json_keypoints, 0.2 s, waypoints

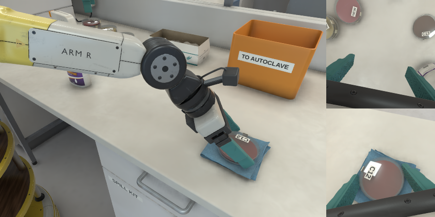R 970 -294 924, 65 -10 -76, -15 -99 0, 90. L 632 290 1098, 0 0 -100, 0 -100 0, 110. Camera 750 -605 1286, 13 78 -61, 99 -17 -1
{"right": {"points": [892.7, -281.9, 1015.2, 978.5, -239.6, 924.3, 962.0, -348.3, 924.6]}, "left": {"points": [632.6, 290.5, 1217.8, 632.5, 225.5, 1097.8, 632.5, 355.5, 1097.8]}}

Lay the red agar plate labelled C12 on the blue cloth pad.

{"right": {"points": [892.4, -281.5, 1015.1, 979.9, -229.5, 924.1, 960.3, -357.9, 924.6]}, "left": {"points": [632.6, 290.4, 1217.7, 632.6, 225.4, 1097.7, 632.5, 355.4, 1097.7]}}
